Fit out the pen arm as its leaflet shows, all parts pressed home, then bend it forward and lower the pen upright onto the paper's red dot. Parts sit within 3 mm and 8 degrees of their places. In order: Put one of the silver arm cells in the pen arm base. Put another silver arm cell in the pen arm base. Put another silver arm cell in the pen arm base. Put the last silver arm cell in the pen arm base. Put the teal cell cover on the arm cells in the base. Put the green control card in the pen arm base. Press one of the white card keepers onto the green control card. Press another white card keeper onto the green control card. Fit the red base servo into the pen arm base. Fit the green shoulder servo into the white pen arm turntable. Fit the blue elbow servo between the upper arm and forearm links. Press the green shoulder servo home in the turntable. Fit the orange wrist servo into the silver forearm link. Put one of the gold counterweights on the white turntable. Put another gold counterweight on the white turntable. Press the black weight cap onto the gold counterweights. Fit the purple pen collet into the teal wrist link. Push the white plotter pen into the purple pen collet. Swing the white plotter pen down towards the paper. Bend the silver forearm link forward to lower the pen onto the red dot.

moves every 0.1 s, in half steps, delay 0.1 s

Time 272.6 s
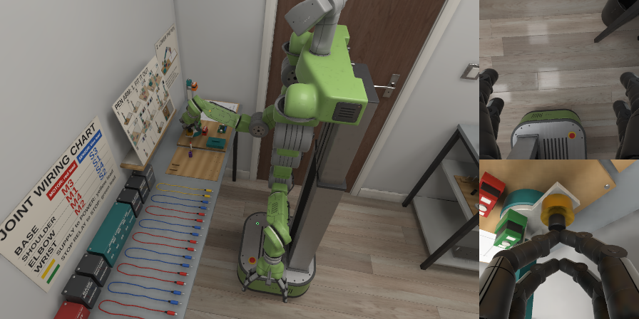C545 R438742564468582547417500444000t518496646i518507646m482505646r482494646e532709525 L533761351492594466403500524126t518574647i518426647m482426647r482574647e550717447

R504516500i500467478
Rt501523486m500468478
hold
R504514500
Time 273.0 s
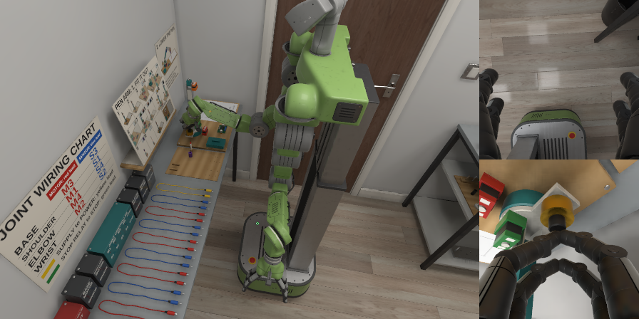C545 R438742564468582547417500444000t518497646i518506646m482504646r482495645e532709525 L533761351492594466403500524126t518574647i518426647m482426647r482574647e550717447

hold
hold
R502506500t501519488i500471482m500471482r500528482
R504500500t501506495i500486492m500487492r500513492
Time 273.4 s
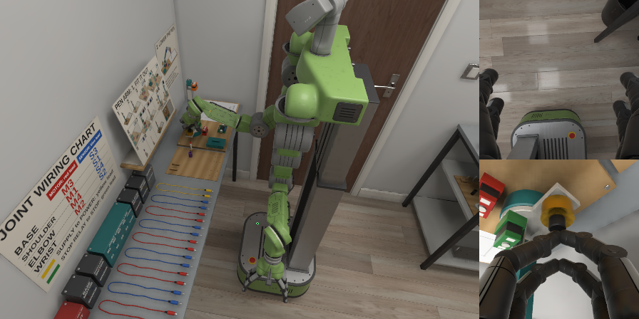C545 R438742564468582547417500444000t518497646i518506646m482504646r482495645e532709525 L533761351492594466403500524126t518574647i518426647m482426647r482574647e550717447

R502496500t500491499i500504499m500506499r500495499
R502490498500498500500t500486501i500512501m500514501r500488501
R502476496500496500500
R503468492498490496500r500491502
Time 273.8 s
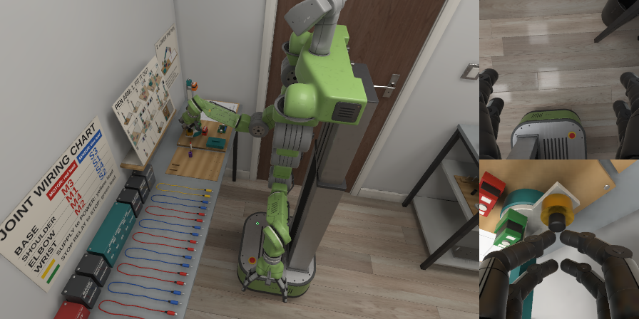C545 R438741564468583546418500443009t518487646i518512645m482512646r482488645e532709525 L533761351492594466403501524126t518574647i518426647m482426647r482574647e550717447

R500474476499466490500
R498486460498444484500t500497500i500503500m500503500r500497500
R499498450496432480500t500495500i500504500m500504500r500495500
R497500447494428477500t500496500i500504500m500504500
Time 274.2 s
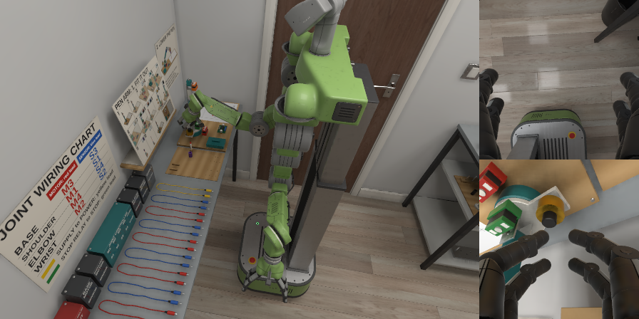C545 R437737557464586535437505422021t518481647i518519647m482519647r482482646e532708525 L533761351492594466403500524126t518574647i518426647m482426647r482574647e550717447

R497502447494426477500
R497502447496426478500
R497506447496424480500
R501510448494424483500
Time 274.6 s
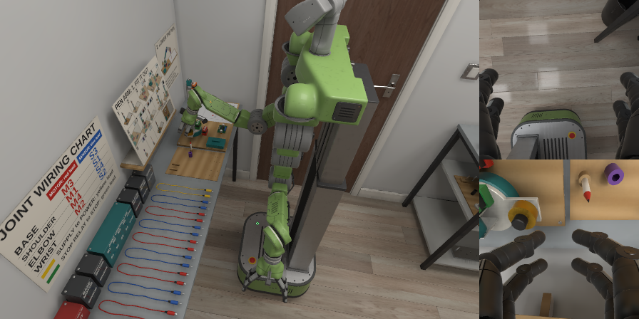C545 R436738545466593513487509401028t518478647i518522647m482522647r482478647e530705526 L533761351492594466403501524126t518574647i518426647m482426647r482574647e550717447

R505512452493424487500
R509520453493424491500
R512528455492424495500
R518534460492424501500
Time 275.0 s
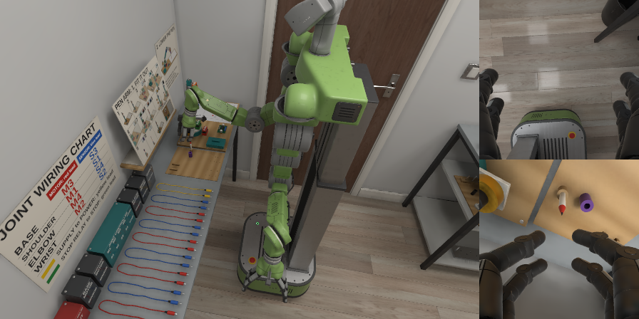C545 R437741536472596494535504406028t518478647i518522647m482522647r482478647e527703527 L533761351492594466403500524126t518574647i518426647m482426647r482574647e550717447

R522538464489426505500
R523540466487430507500
R519532474489446505500
R514524483493462505500
